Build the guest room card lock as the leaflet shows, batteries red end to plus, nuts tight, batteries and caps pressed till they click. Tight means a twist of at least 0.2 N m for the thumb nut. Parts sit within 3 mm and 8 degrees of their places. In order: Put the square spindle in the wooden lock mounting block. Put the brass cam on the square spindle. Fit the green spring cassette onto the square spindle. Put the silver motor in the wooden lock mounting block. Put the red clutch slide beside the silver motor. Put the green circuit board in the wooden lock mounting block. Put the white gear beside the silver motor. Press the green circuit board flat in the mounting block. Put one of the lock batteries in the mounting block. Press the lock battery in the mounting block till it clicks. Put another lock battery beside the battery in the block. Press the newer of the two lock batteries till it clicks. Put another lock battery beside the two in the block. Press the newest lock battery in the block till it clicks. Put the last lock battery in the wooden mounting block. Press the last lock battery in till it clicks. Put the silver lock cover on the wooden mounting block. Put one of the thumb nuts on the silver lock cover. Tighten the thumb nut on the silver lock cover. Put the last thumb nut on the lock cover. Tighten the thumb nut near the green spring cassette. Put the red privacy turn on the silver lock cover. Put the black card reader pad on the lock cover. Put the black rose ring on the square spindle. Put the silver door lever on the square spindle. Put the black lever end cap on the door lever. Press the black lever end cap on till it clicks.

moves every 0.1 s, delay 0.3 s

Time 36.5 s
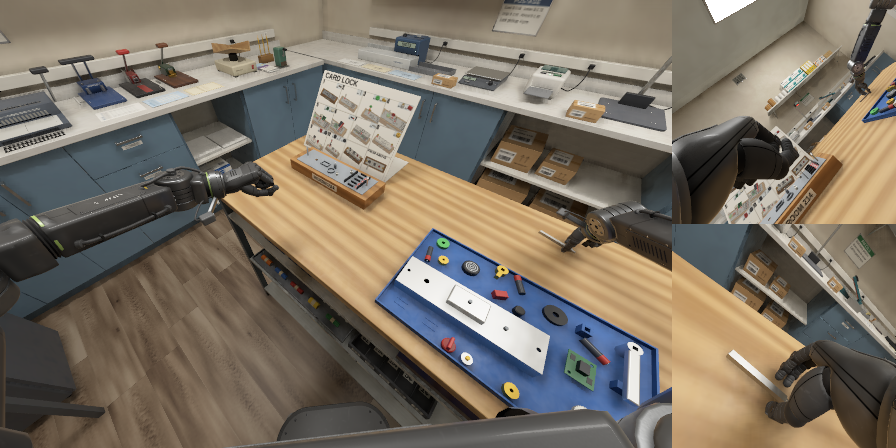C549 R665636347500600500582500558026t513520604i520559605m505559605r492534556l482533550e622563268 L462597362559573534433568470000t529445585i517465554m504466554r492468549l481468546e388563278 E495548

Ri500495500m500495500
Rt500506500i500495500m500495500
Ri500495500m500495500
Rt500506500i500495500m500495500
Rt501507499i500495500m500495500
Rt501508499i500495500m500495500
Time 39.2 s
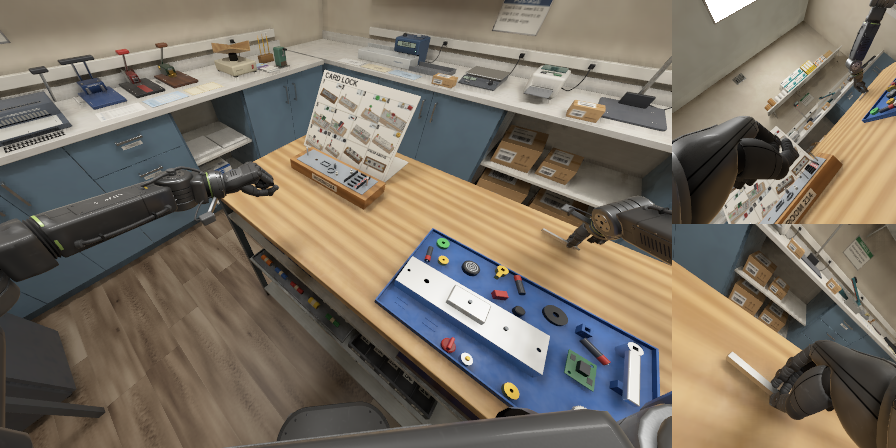C549 R665633347500600500582500558003t513530604i520545605m505545605r492535548l482535543e622561267 L462597362559573534433568470000t529445585i517465554m504466554r492468549l481468546e388563277 E495548

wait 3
R497489497
R495479495
R493471494
R493468492
R493468493
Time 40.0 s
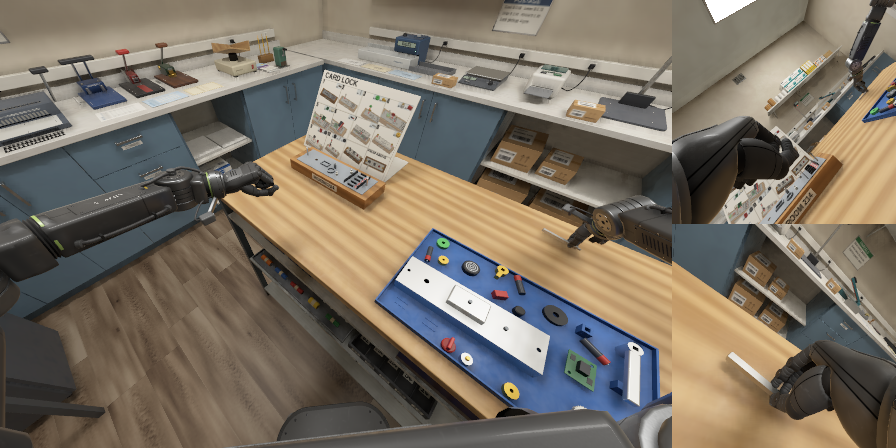C549 R665632347500600500582500558003t513530604i520545605m505545605r491535547l482535543e623561266 L462597362559573534433568470000t529445585i517465554m504466554r492468549l481468546e388563277 E495548

R491470494500499500500
R478473501502495495500
R464477507504490490500
R453479510505485486500
R449480510506483484500
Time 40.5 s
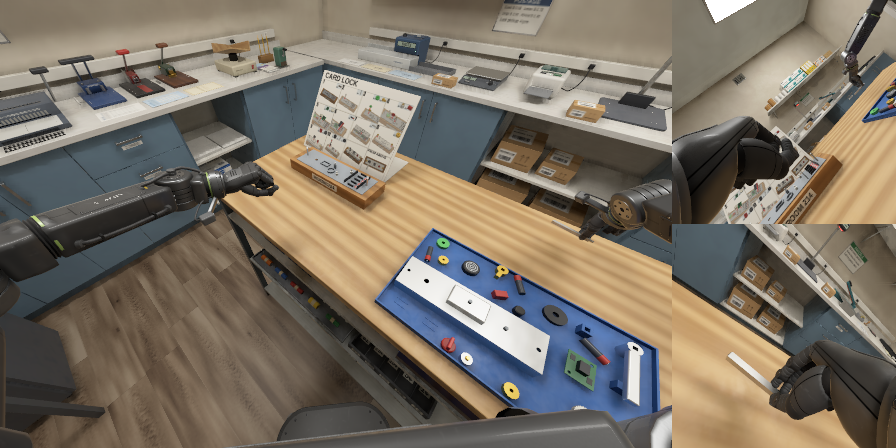C549 R662620345500600500581499558003t513530604i520545605m505545605r491535547l482535543e625558259 L462597362559573534433568470000t529445585i517465554m504466554r492468549l481468546e388563278 E495548

R449481510506483484500
R450482511506483484500
R451483512506483484500
R450483512506483484500
R450482512507483484500
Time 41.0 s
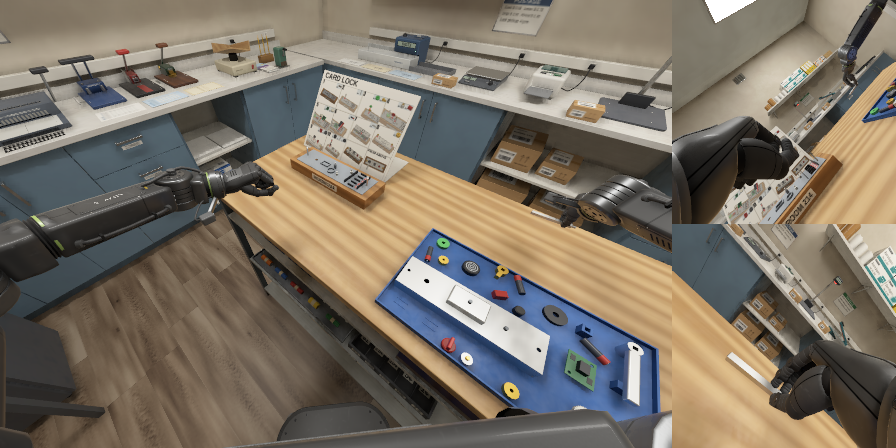C549 R645611349520598509566480572003t513530604i520545605m505545605r491535547l482535543e627557254 L462597362559573534433568470000t529445585i517465554m504466554r492468549l481468546e388563278 E495548

R450482511506483484500
R450482511506483484500
R449483510506483484500
R449483511506482484500
R450483511506482484500e496500517
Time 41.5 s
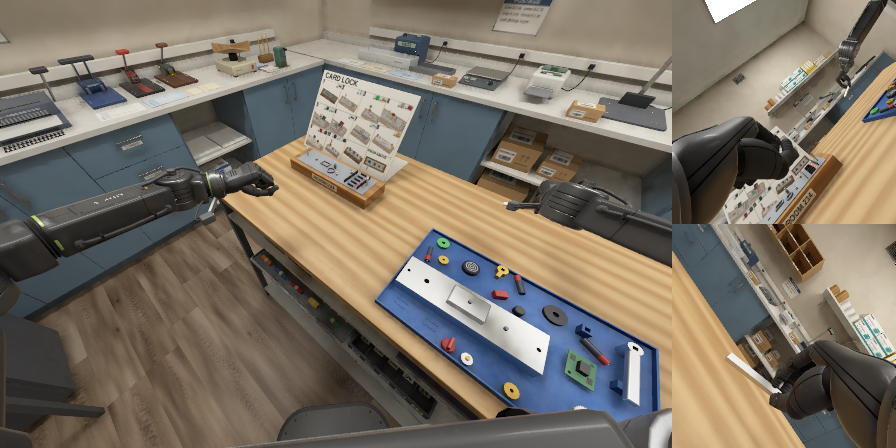C549 R626604355538589524540461583003t513530604i520545605m505545605r491535547l482535543e627557255 L462597362559573534433568470000t529445585i517465554m504466554r492468549l481468546e388563277 E495548

R452483510506483484500e495499517
R453483508507483484500e495498516
R453483507507483484500
R455485507506483484500
R456490505506483484500
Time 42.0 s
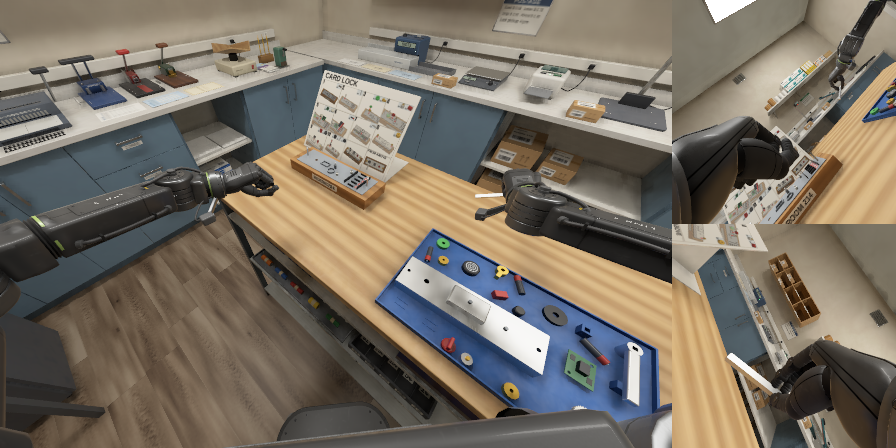C549 R606597360549577541509448585003t513530604i520545605m505545605r491535547l482535543e625558260 L462597362559573534433568470000t529445585i517465554m504466554r492468549l481468546e388563277 E495548

R458496502506483484500
R459499499506483484500
R459499498506482484500t501515495i497491496m500493497r500501499
R459500497506482484500
R459501496507482484500e494503513
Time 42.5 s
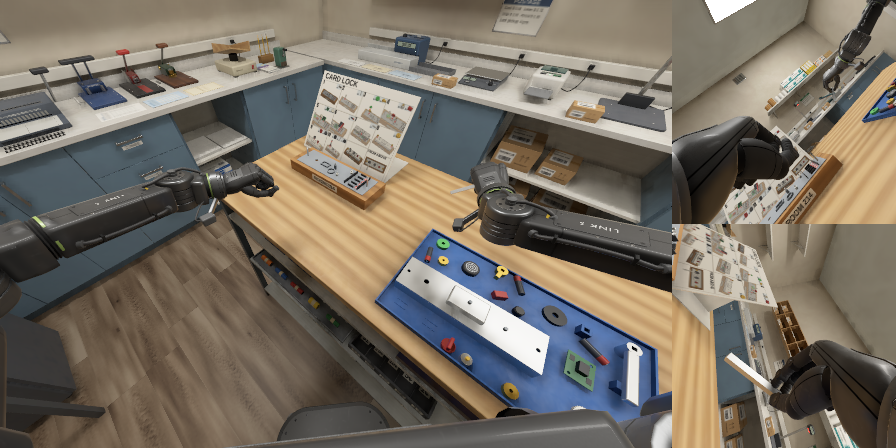C549 R590593363553562558480443580003t513530604i520545605m505545605r491535547l482535543e623559266 L462597362559573534433568470000t529445585i517465554m504466554r492468549l481468546e388564277 E495548

R460501496507483484500
R461500497507483483500
R461500497506483483500
R460501497506483483500
R460501497506483484500t502515495i499493497m498492496
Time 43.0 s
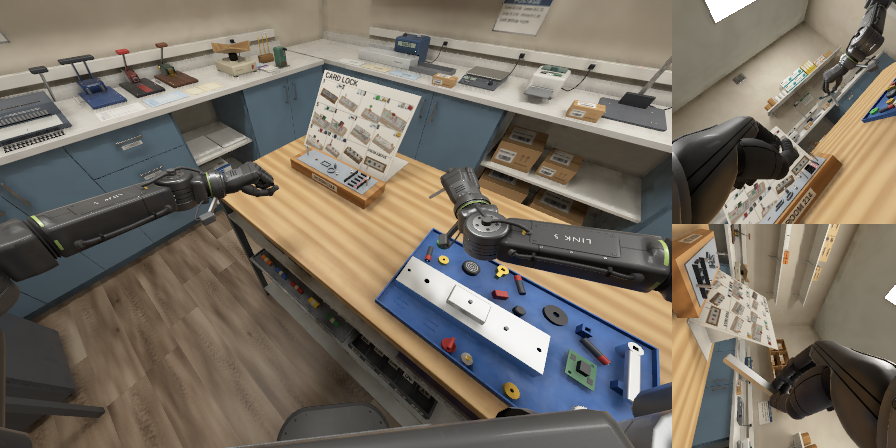C549 R572592363548542577446445564003t512529604i519545605m506545605r491536547l482535543e621560271 L462596362559573534433568470000t529445585i517465554m504466554r492468549l481468546e388563277 E495548

R460501498506483484500
R460501498506482484500
R461502499506482484500e489500516
R461501499506483484500
R461501499506483483500
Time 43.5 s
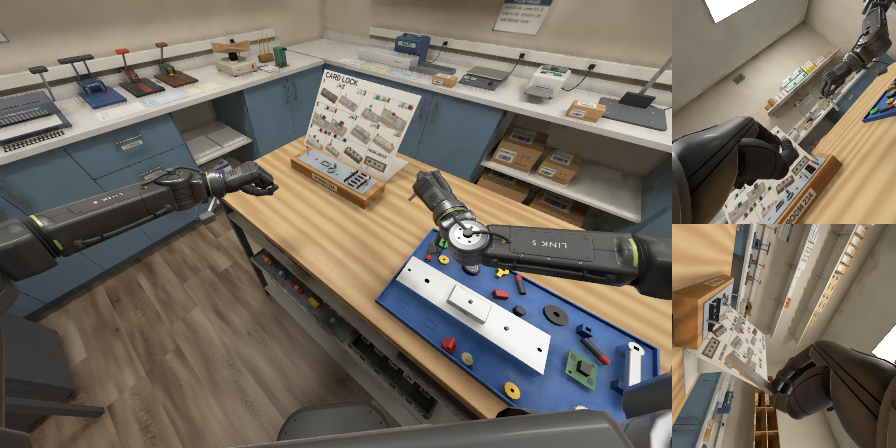C549 R555592363536525590421457544003t512529604i519545605m505545605r491536547l482535543e618561276 L462596362559573534433568470000t529445585i517465554m504466554r492468549l481468546e388563277 E495548

R461501499506483483500
R461501499506482483500
R462501499506483484500e487497517
R462502499506483484500e486495518
R462502499506483484500e484495519
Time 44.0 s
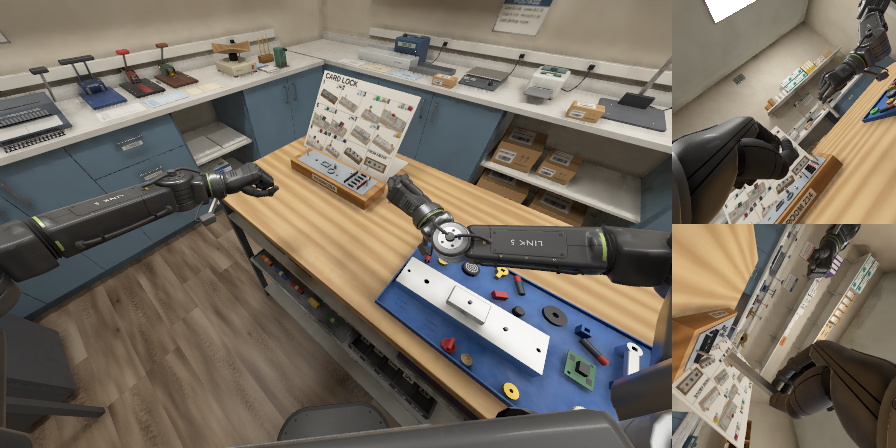C549 R539593364518511598405475520003t512529604i519545605m504545605r491536547l482535543e614562282 L462597362559573534433568470000t529445585i517465554m504466554r492468549l481468546e388563277 E495548

R464502499505483484500e484494518
R474501499504488489500
R485500499502493494500
hold
hold
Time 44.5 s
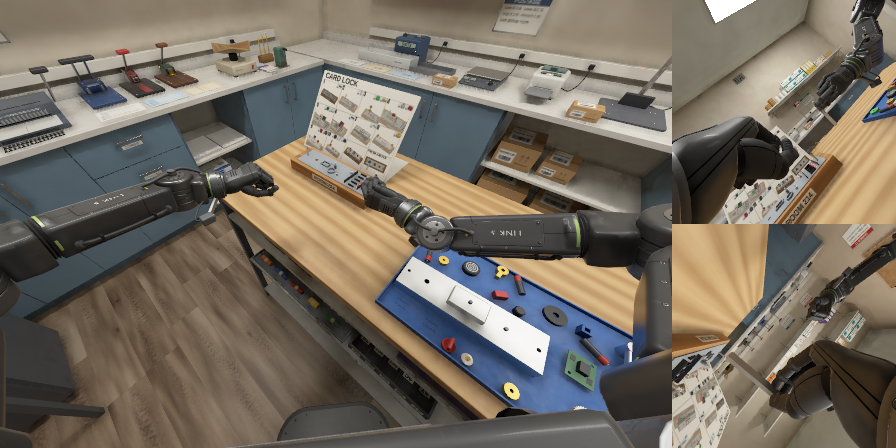C549 R524594364498502600400494498003t512529604i519545605m504545605r491536547l482535543e608560289 L462597362559573534433568470000t529445585i517465554m504466554r492468549l481468546e388563277 E495548

hold
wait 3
R502500499
hold
hold
hold
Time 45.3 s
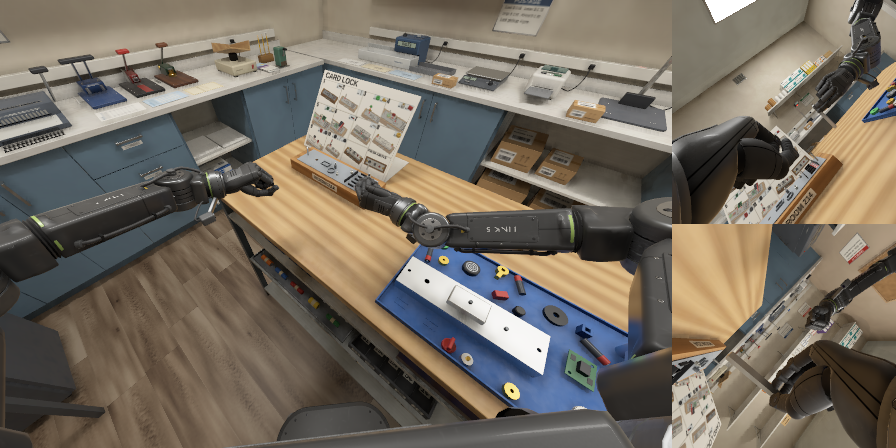C549 R520594364492500600400500492003t512529604i519545605m504545605r491536547l482535543e607559291 L462597362559573534433568470000t529445585i517465554m504466554r492468549l481468546e388563277 E495548

hold
B501501497
B502505490
B505510479
B508515467
B512520455
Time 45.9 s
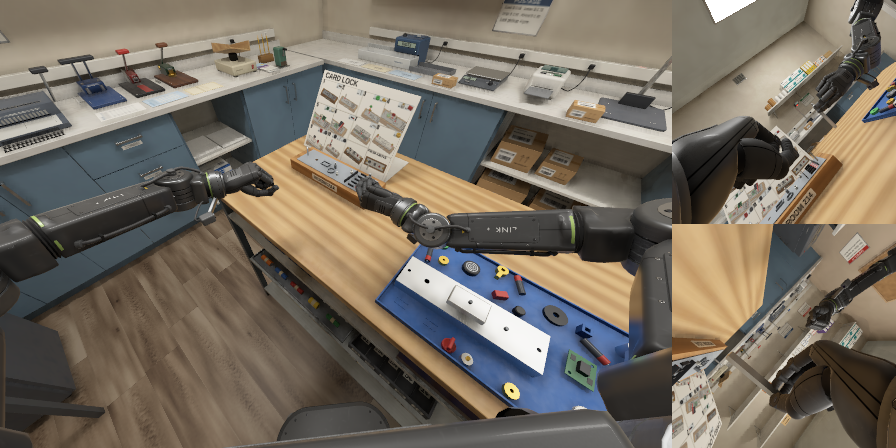C549 R521594364492500600400500492003t512529604i519545605m504545605r491536547l482535543e607560290 L462597362559573534433568470000t529445585i517465554m504466554r492468549l481468546e388563278 E495548

B515524445
B517528437
B519531430
B520534424
B522535419
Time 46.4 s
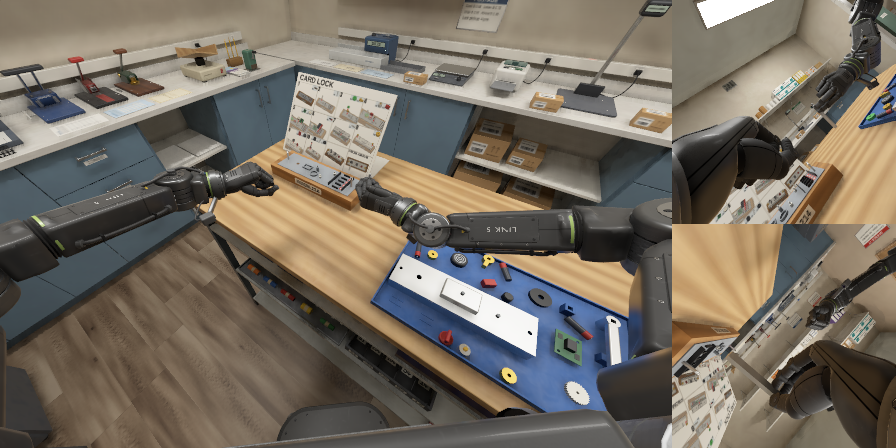C549 R520594364492500600400500492003t512529604i519545605m504545605r491536547l482535543e607560291 L462597362559573534433568470000t529446585i517465554m504466554r492468549l481468546e388563278 E495548

B522536417
B523536417
B522536419
B521534422
B520532427
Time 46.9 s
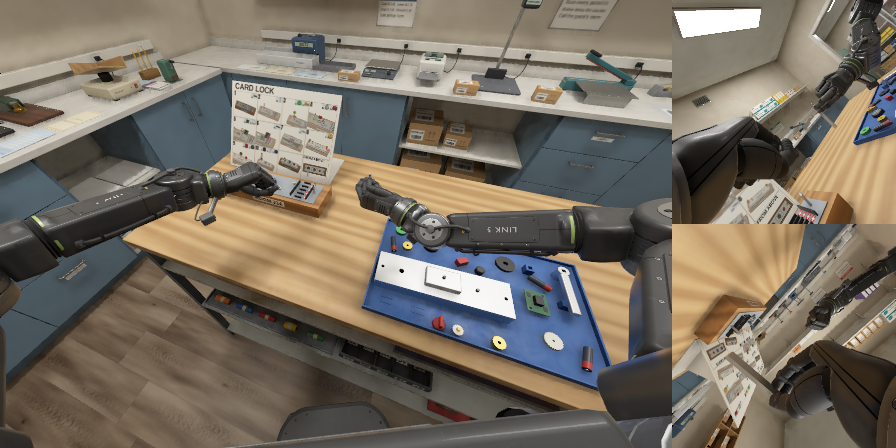C549 R521594364492500600400500492003t512529604i519545605m504545605r491536547l482535543e607560291 L462597362559573534433568470000t529446585i517465554m504466554r492468549l481468546e388563278 E495548

B518529433
Rt500515495 B515526441
B512522450
B510518461
B507513473
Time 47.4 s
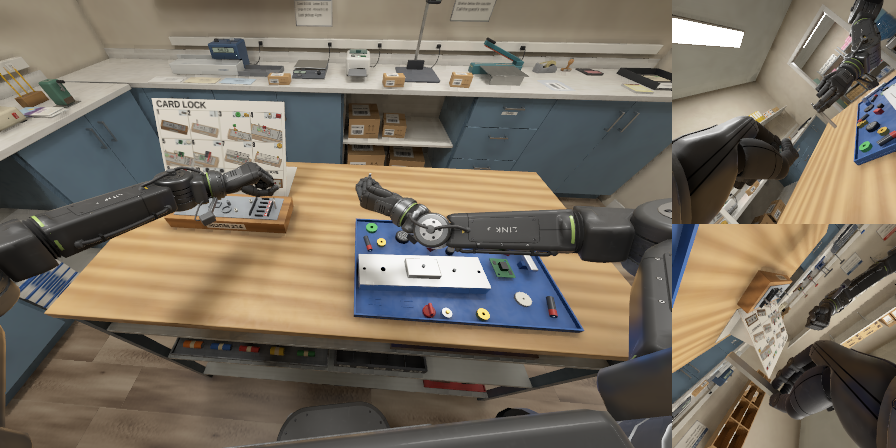C549 R521594364492500600400500492003t512529604i519545605m504545605r491536547l482535543e608560291 L462597362559573534433568470000t529446585i517465554m504466554r492468549l481468546e388563277 E495548

B504507485
B502503494
B500506499
B500513501
B500522501
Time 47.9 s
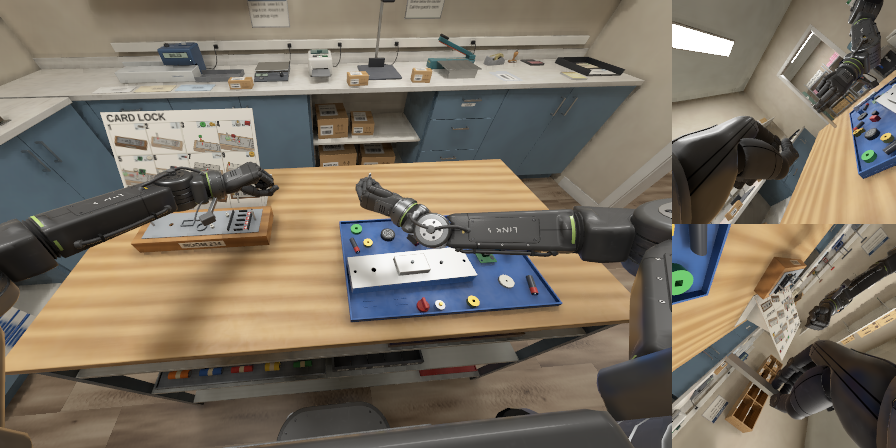C549 R521594364492500600400500492003t512529604i519545605m504545605r491536547l482535543e608560290 L462597362559573534433568470000t529446585i517465554m504466554r492468549l481468546e388563277 E495548

B500530501
B500537500
B500544500
B500550500
B500556501
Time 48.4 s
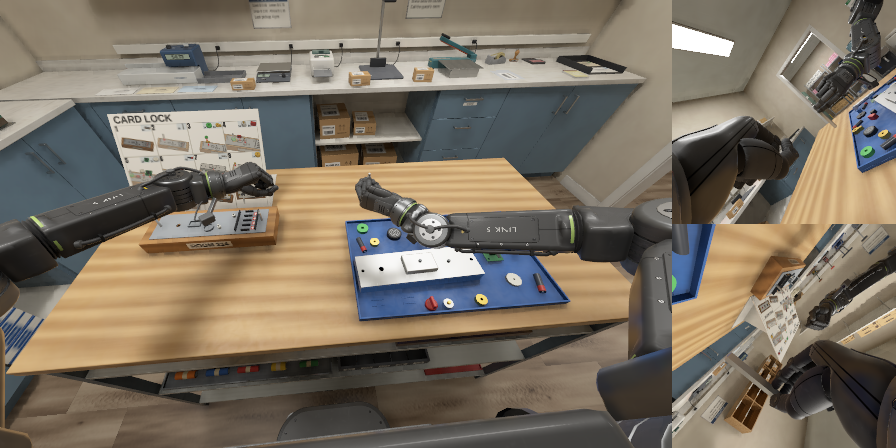C549 R520594364492500600400500492003t512529604i519545605m504545605r491536547l482535543e606560291 L461597362559573534433568470000t529445585i517465554m504466554r492468549l481468546e387563277 E495548

B500560501
B500565501
B500568500
B500570500
B500571501
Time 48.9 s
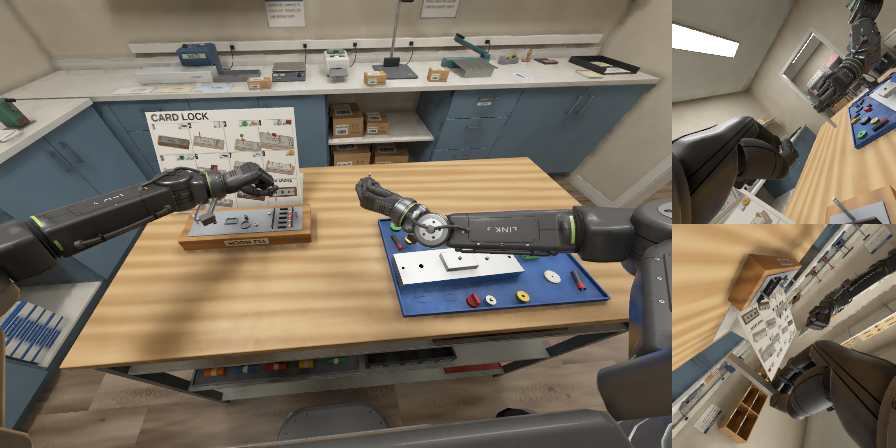C549 R520594364492500600400500492003t512529604i519545605m504545605r491536547l482535543e603560290 L462597362559573534433568470000t529446585i517465554m504466554r492468549l481468546e384563277 E495548

B500572501
Rt502516495i499494498 B500572501
B500571500
B500569500
B500566500
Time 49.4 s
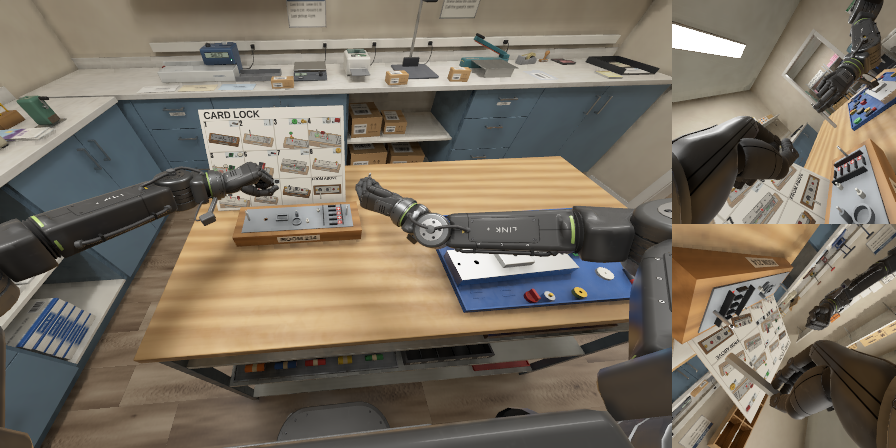C549 R521594364492500600400500492003t512529604i519545605m504545605r491536547l482535543e607560291 L462597362559573534433568470000t529445585i517465554m504466554r492468549l481468546e388563277 E495548

B500562501
B500557501
B500551501
B500545500
B500538500
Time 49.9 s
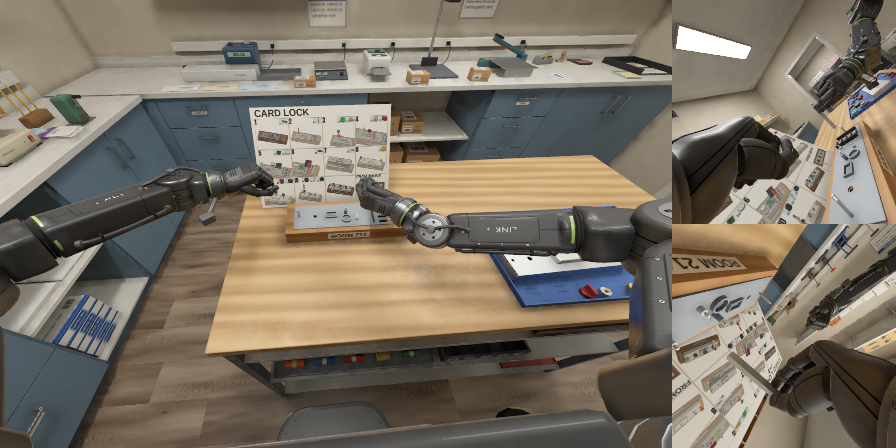C549 R521594364492500600400500492003t512530605i520546605m504545605r491536547l482535543e605560290 L462597362559573534433568470000t529446585i517465554m504466554r492468549l481468546e385563277 E495548

B500531500
B500524500
B500516500
B500508500
hold
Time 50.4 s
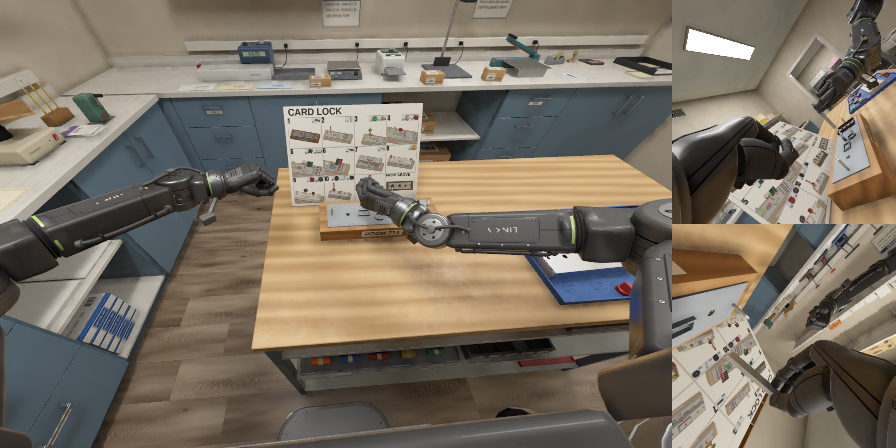C549 R521594364492500600400500492003t512530605i520546605m504545605r491536547l482535543e608560291 L462597362559573534433568470000t529445585i517465554m504466554r492468549l481468546e389563277 E495548

hold
hold
hold
hold
R495504501500500499500
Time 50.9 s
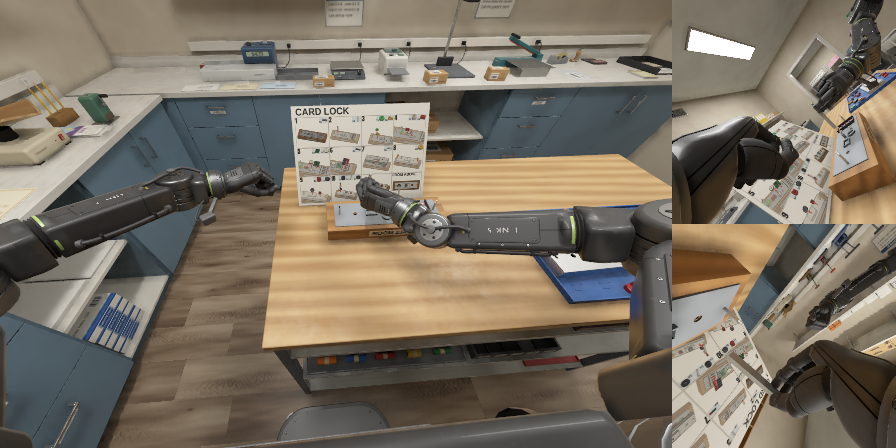C549 R521594364492500600400500492003t512530605i520546605m504545605r491536547l482535543e608560290 L462597362559573534433568470000t529446585i517465554m504466554r492468549l481468546e389563277 E495548

R492510504499499499500t500515495i499492497
R489515506498499498500
R487516508498499498500
R486516508498499498500
R487515507498499498500
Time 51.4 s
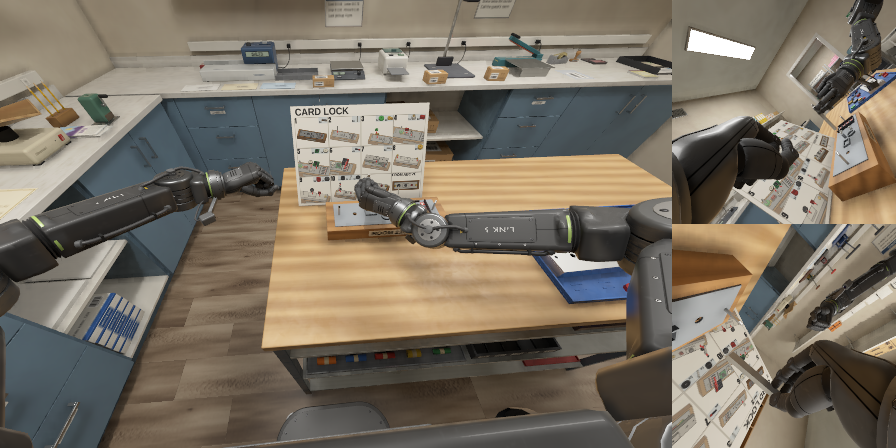C549 R520595365492501600400500492003t512530605i520545605m504545605r491536547l482535543e606560292 L462597362559573534433568470000t529445585i517465554m504466554r492468549l481468546e388563277 E495548

R491513504
R494513501
R498512499
R499512498
R500512498e495505503
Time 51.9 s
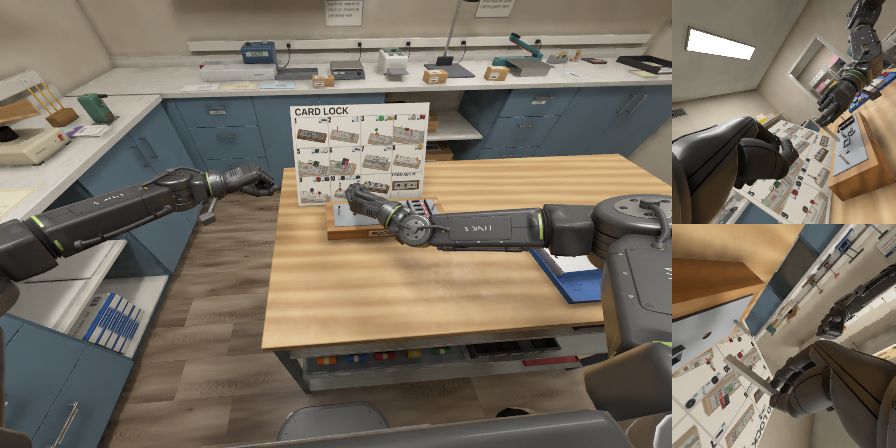C549 R514602368490504599401503490003t512529605i521544605m504545605r491536547l482535543e601563296 L462597362559573534433568470000t529445585i517465554m504466554r492468549l481468546e388563277 E495548

R501512499
R501508499
Rt502516494i498494497
hold
hold
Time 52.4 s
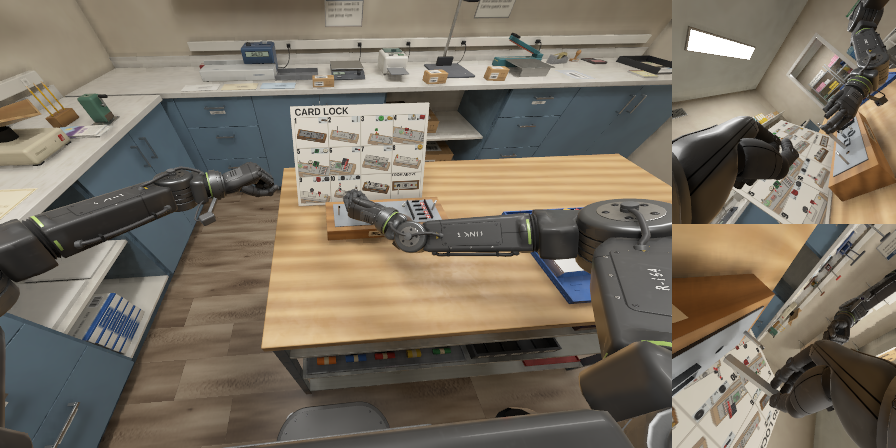C549 R514607368490504599401503490003t512529605i521544605m504545605r491536547l482535543e599566297 L462597362559573534433568470000t529446585i517465554m504466554r492468549l481468546e388563277 E495548

hold
R500501499500501501500
R500502500501502503500
R500503500501502505500
R500502500502502505500
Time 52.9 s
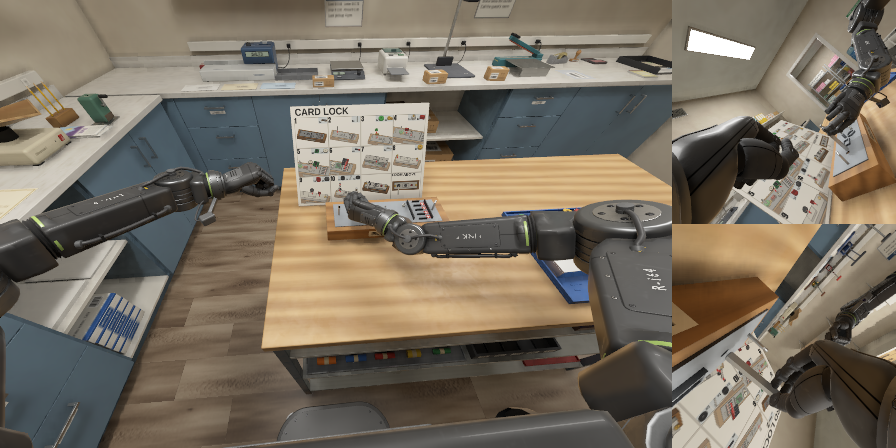C549 R514608368490504599401503490003t512529605i521545605m504545605r491536547l482535543e599566297 L462597362559573534433568470000t529446585i517465554m504466554r492468549l481468546e388563277 E495548

R500501500
R500501499501501502500
hold
hold
hold
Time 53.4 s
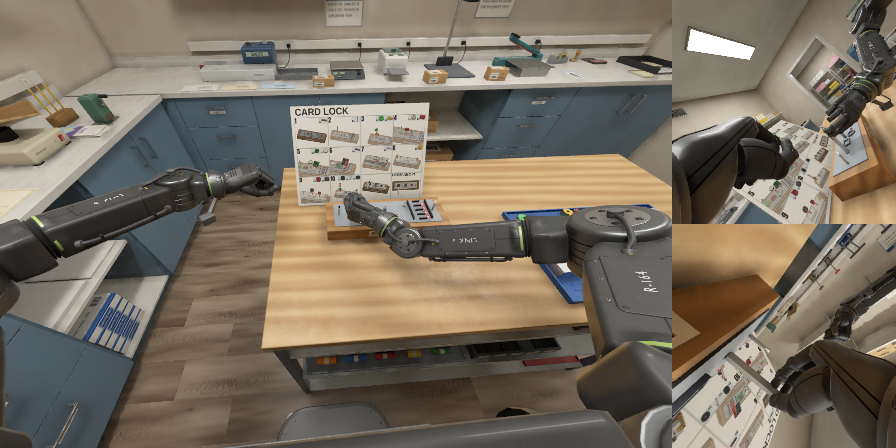C549 R514610368492502600400498492003t512529605i521545605m504545605r491536547l482535543e598569297 L462597362559573534433568470000t529445585i517465554m504466554r492468549l481468546e388563277 E495548

R501499499
R501498500
hold
R501498501
R501500500
R501501500
R500502499
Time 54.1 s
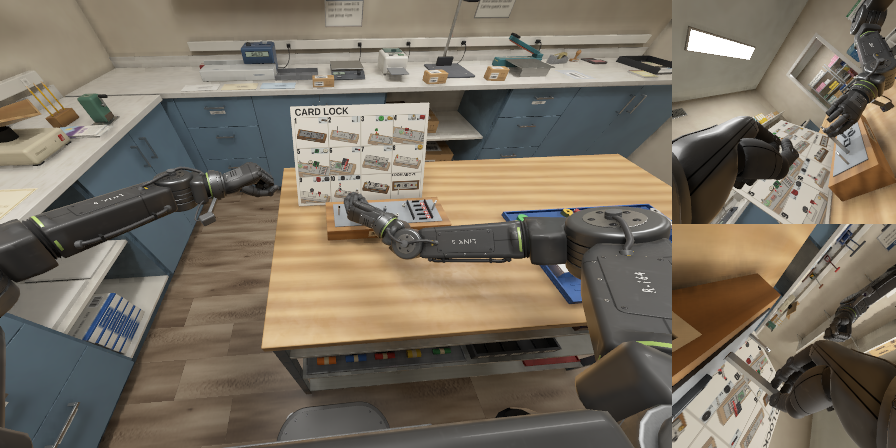C549 R514610369493502600400497493003t512529605i521545605m504545605r491536547l482535543e598569297 L462597362559573534433568470000t529446585i517465554m504466554r492468549l481468546e388563277 E495548

R500502499
R500502499
R501502499
hold
hold
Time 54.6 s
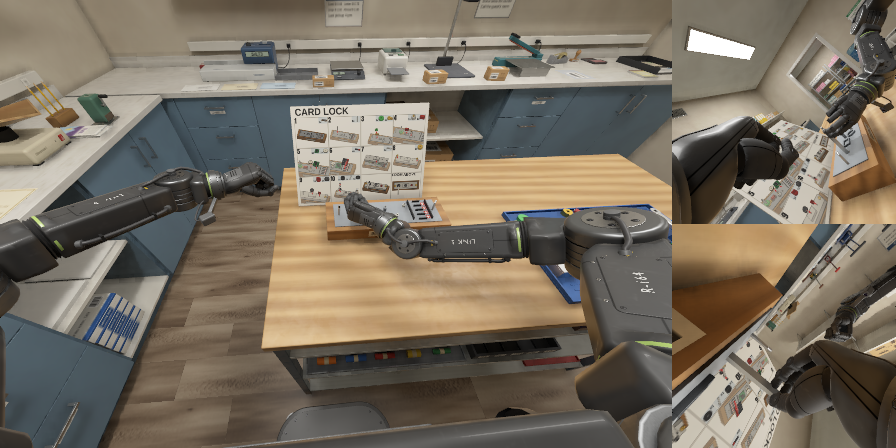C549 R514610369493502600400497493003t512529605i521545605m504545605r491536547l482535543e598570297 L462597362559573534433568470000t529446585i517465554m504466554r492468549l481468546e388563277 E495548

hold
R500500499
R499501498
hold
R499502497
R499502498
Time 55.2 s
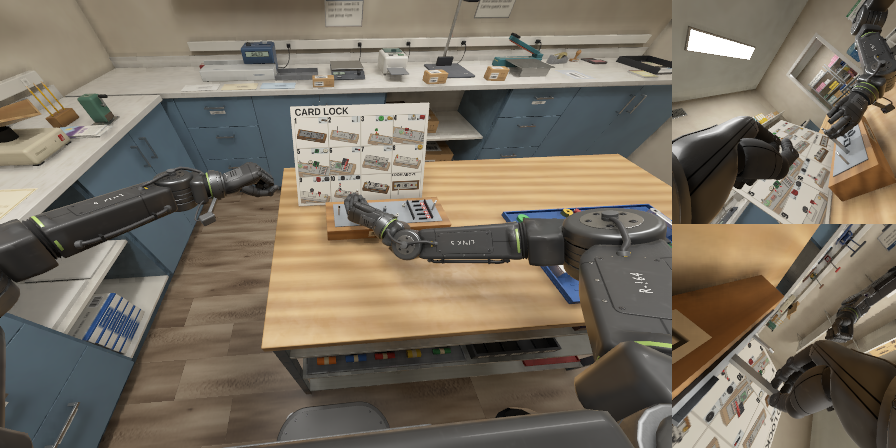C549 R514611369493502600400497493003t512529605i521545605m504545605r491536547l482535543e598570297 L462597362559573534433568470000t529445585i517465554m504466554r492468549l481468546e388563277 E495548

R500504498
R500504499
R500504499
R500504499
R500504499
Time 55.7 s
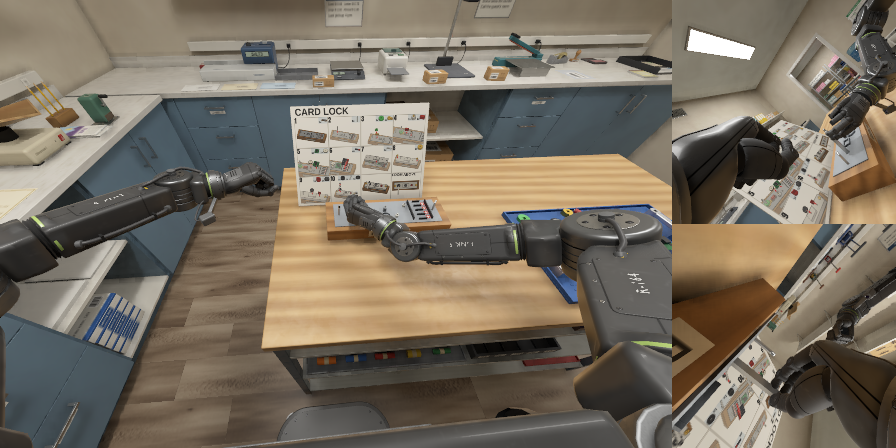C549 R514612369493502600400497493003t512529605i520545605m504545605r491536547l482535543e597571297 L462597362559573534433568470000t529446585i517465554m504466554r492468549l481468546e388563277 E495548

hold
hold
hold
hold
Rt501508498i499496499m500496498
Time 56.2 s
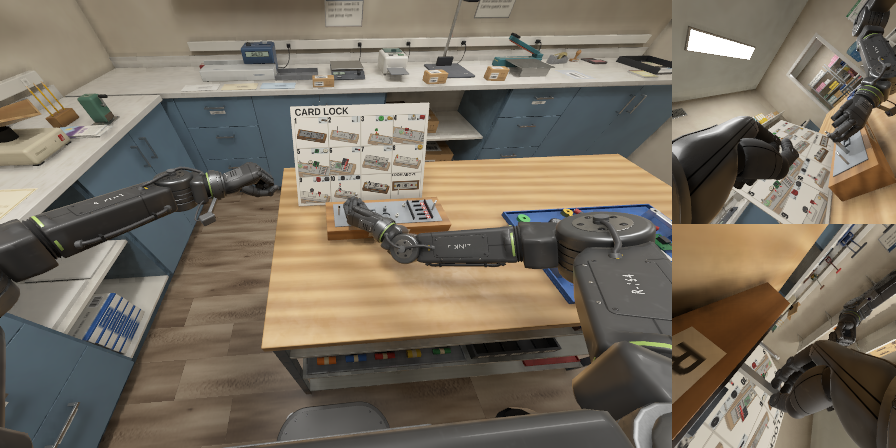C549 R514614369493502600400497493003t512529605i520545605m504545605r491536547l482535543e597572297 L462597362559573534433568470000t529445585i517465554m504466554r492468549l481468546e388563277 E495548

Rt501500500i500499500m500499500
Rt500499500i500501500m500501500
R500499499t500499500i500502500m500502500
Rt500499500i500503500m500503500
Rt500498500i500503500m500503500
Rt500493500i500509500m500509500r500499503l500500501
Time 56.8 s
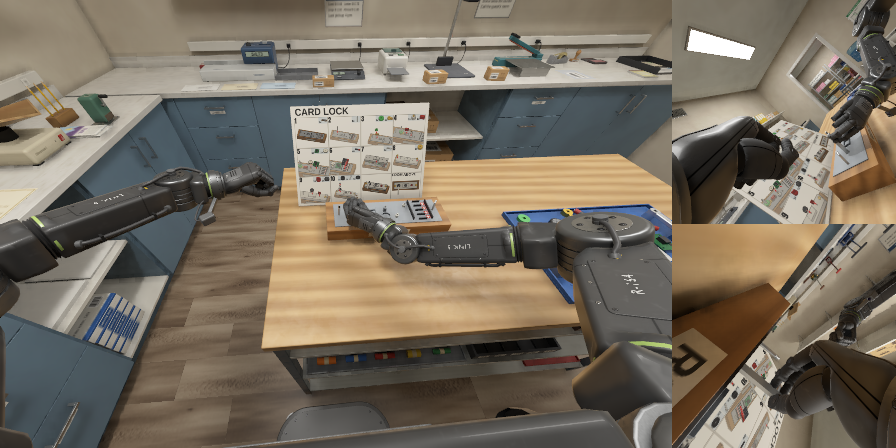C549 R514614369493502600400497493006t513527605i521546605m504546606r491536547l482535543e597572297 L462597362559573534433568470000t529445585i517465554m504466554r492468549l481468546e388563277 E495548

Rt500493499i500510500m500510499l500498505
Rr500498506l500499503
Ri499504500m501504500r500500504
Ri499502500r500500502l501499502
Rr500500502l501499503
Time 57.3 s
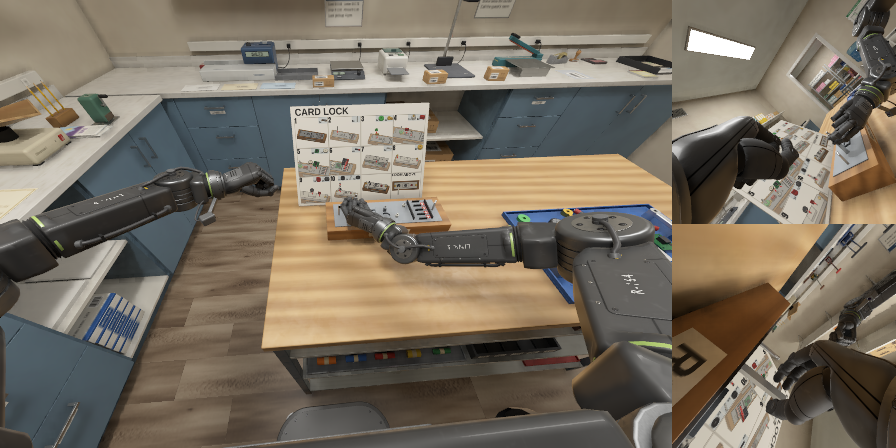C549 R514614369493502600400497493022t513521605i521556605m505556605r491535549l482534546e597572297 L462597362559573534433568470000t529445585i517465554m504466554r492468549l481468546e388563277 E495548

hold
Rr500500502
Rl500500501
Rr500500501
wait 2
R501497490
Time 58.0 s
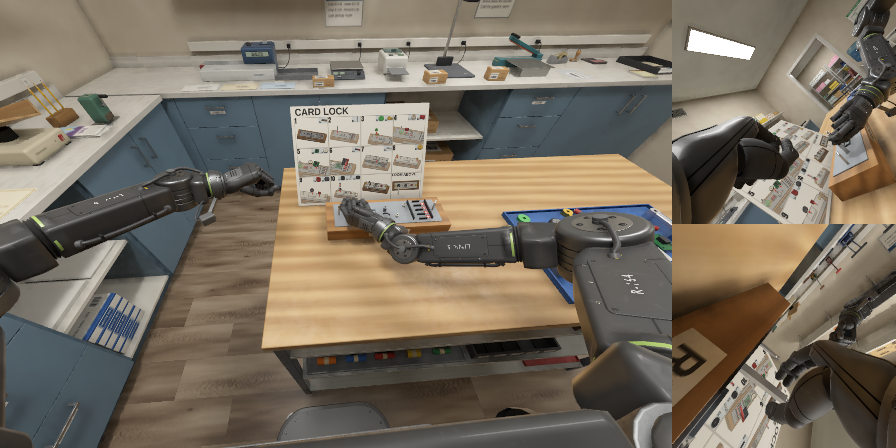C549 R514614369493502600400497493027t513520604i520559605m505559605r491534554l482533549e597572297 L462597362559573534433568470000t529445585i517465554m504466554r492468549l481468546e388563277 E495548

R502496482
R503494475e510496494
R504492473e511495493
R506485477e513490492
R509476481
R512469485
R514467487
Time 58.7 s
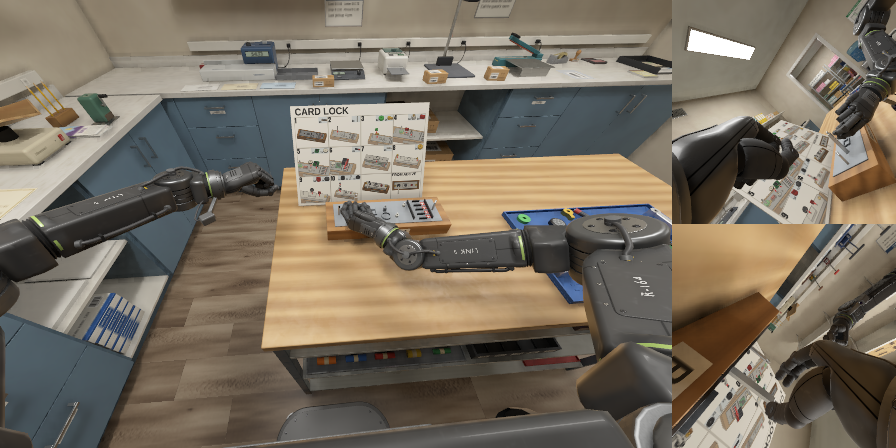C549 R514612362493502600400497493027t513519604i520559605m505559605r491534555l482533550e600571295 L462596362559573534433568470000t529446585i517465554m504466554r492468549l481468546e388563277 E495548

R515465488
R514467488
R510475491
R505486494
hold
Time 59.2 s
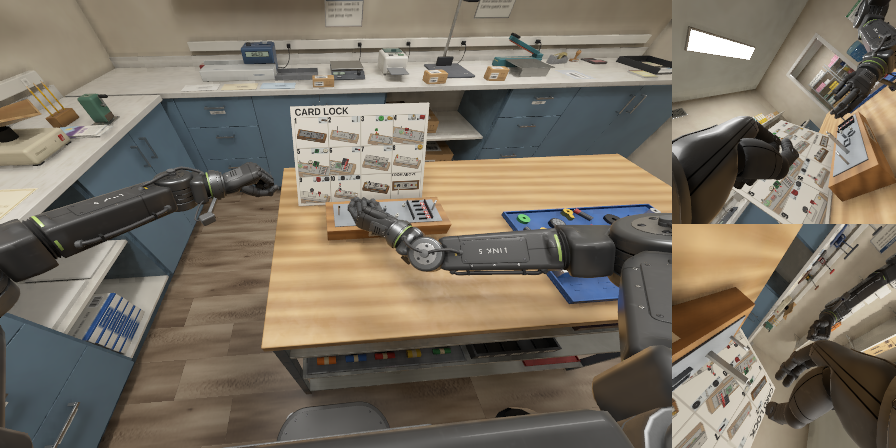C549 R519602356493502600400497493027t513519604i520559605m505559605r491534555l482533550e607565290 L462597362559573534433568470000t529446585i517465554m504466554r492468549l481468546e388563277 E495548

hold
hold
hold
R507499500497505505500e501498500
R515499501493510510500
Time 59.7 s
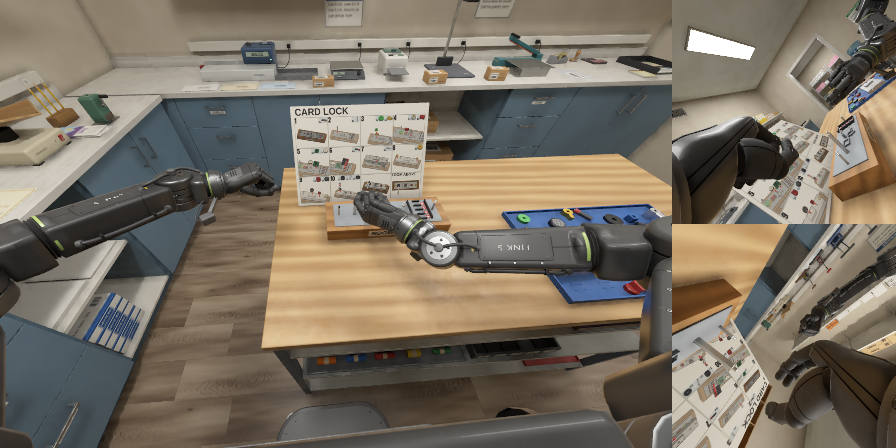C549 R521596354493502600400497493027t513519604i520559605m505559605r491534555l482533550e611562286 L462597362559573534433568470000t529446585i517465554m504466554r492468549l481468546e388563277 E495548

R522498502490514515500
R526498502489515516500
R527499502489516517500
R527500502489516516500
R527501501489516516500
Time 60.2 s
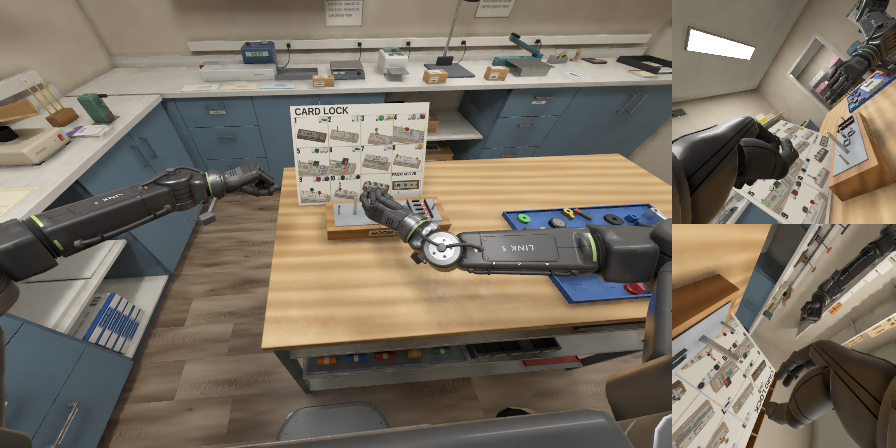C549 R526595355502509600401486504027t513519604i520559605m505559605r491534555l482533550e612562285 L462596362559573534433568470000t529446585i517465554m504466554r492468549l481468546e388563277 E495548

R527500501489516516500
R527499501489516516500
R526498502489516517500e505495494
R526498502489516516500
R527498502489516516500
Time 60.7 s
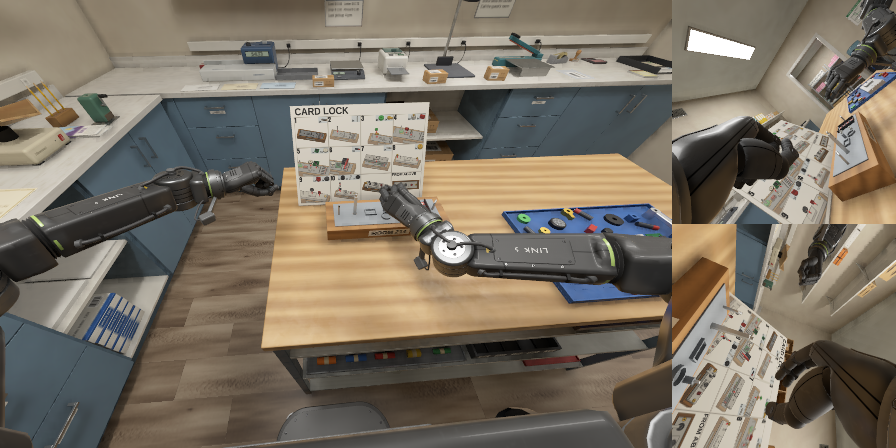C549 R538596356520527594410467529027t513519604i520559605m505559605r491534555l482533550e615563281 L462596362559573534433568470000t529446585i517465554m504466554r492468549l481468546e388563277 E495548

R527498501489516516500
R528498501489516516500
R529498502489516516500
R529499503489516516500
R529499504489517516500
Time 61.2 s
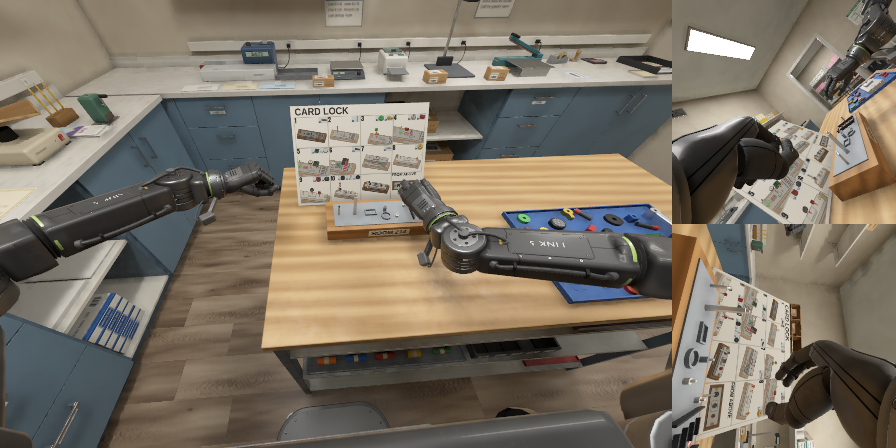C549 R549596357531547582429454553027t513519604i520559605m505559605r491534555l482533550e617561278 L462597362559573534433568470000t529446585i517465554m504466554r492468549l481468546e388563277 E495548

R528498504489516516500
R527498504488516516500
R527498504488516517500
R528500503488516516500
R529500502489516516500
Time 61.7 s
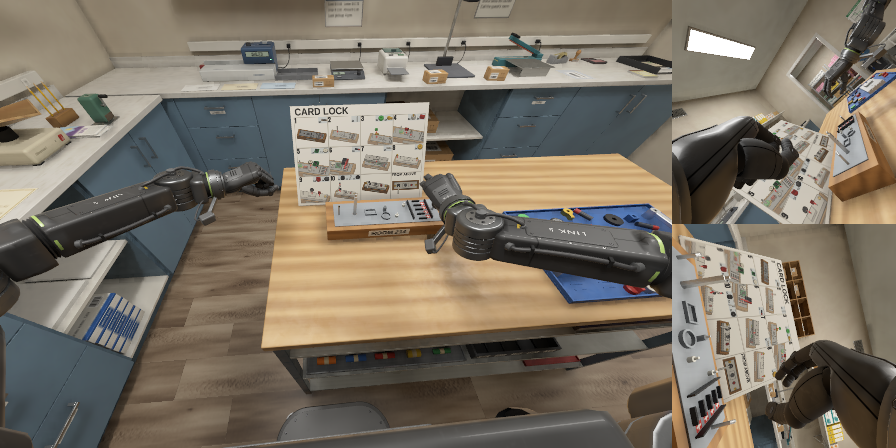C549 R561597358534567566454451574027t513519604i520559605m505559605r491534555l482533550e620560274 L462597362559573534433568470000t529446585i517465554m504466554r492468549l481468546e388563277 E495548

R530500501489516516500
R530499501489516516500
R530500502489516516500
R530500503489516516500e503493496
R530500504489516516500e502493497
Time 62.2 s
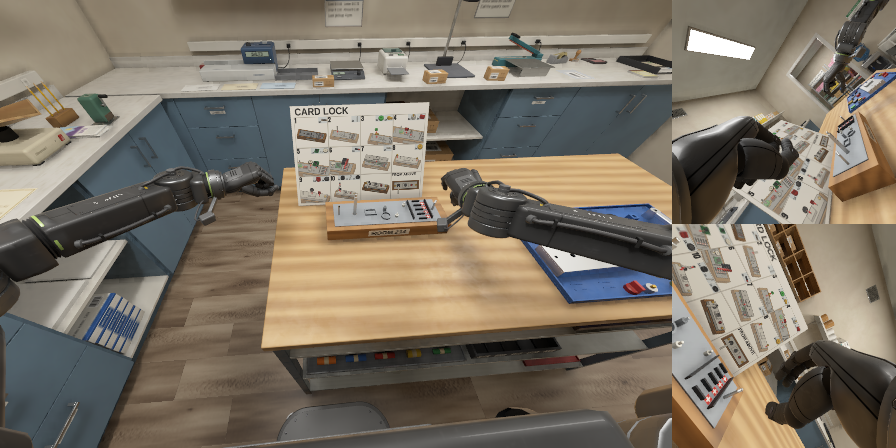C549 R571597359530582548480456588027t513519604i520559605m505559605r491534555l482533550e621558270 L462597362559573534433568470000t529446585i517465554m504466554r492468549l481468546e388563277 E495548

R531499503489516516500
R531499502489516516500
R531499502489516516500
R530499502489516516500
R528500503489515515500
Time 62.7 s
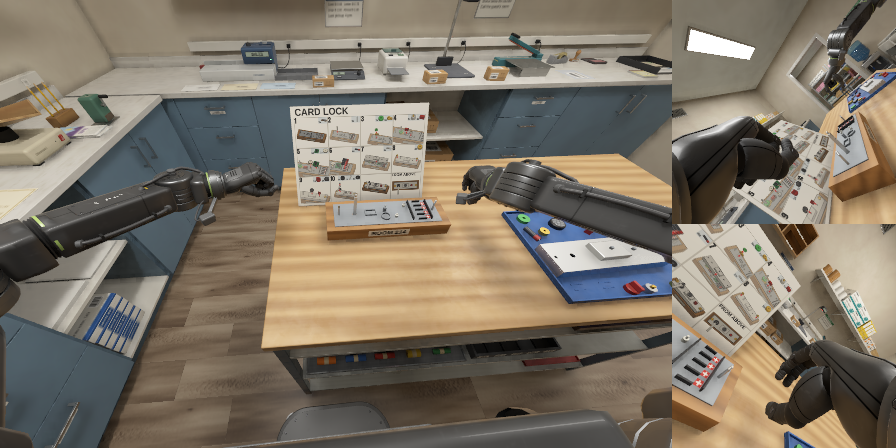C549 R585599360517595526513471595027t513519604i520559605m505559605r491534555l482533550e623555267 L462597362559573534433568470000t529446585i517465554m504466554r492468549l481468546e388563277 E495548

R520500502492511511500
R511500501496506506500
hold
hold
hold
